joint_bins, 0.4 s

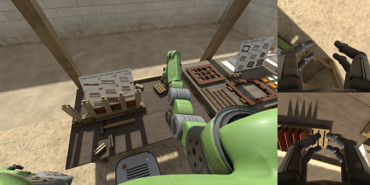R joints 20 37 29 38 131 133 -3, 619 -390 908, -1 1 -100, -41 91 1, 11, tips 19 -14 147, 18 14 147, -18 14 147, -18 -14 147. L joints 72 22 7 69 146 108 -61, 243 692 755, 5 14 -99, 70 70 13, 50, tips 18 33 147, 18 -33 146, -18 -33 146, -18 33 147. Torso joints 701. Base. Head -14 53. Camera 106 -17 1540, 59 -15 -80, -24 -97 0

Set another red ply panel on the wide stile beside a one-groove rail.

148 129 114 132 141 111 142 23 128 128 128 128 128 128 128 128 128 128 128 128 128 128 128 128 128 128 128 101 128 128 128 128 128 128 128 128 128 128 128 128 128 128 128 128 128 128
